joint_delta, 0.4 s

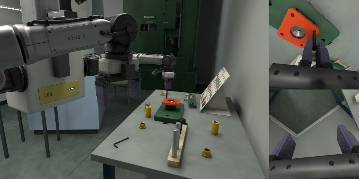R joints 107 33 -87 99 106 -100 85, 504 -125 1138, 0 0 -100, 30 95 0, 94. L joints 80 97 -79 101 92 -91 44, 351 618 990, -1 -1 -100, -64 77 0, 12. Torso joints 292. Base. Camera 791 -517 1288, -50 82 -26, 85 52 1

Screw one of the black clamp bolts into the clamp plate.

L493500493501498514501488 B500500500
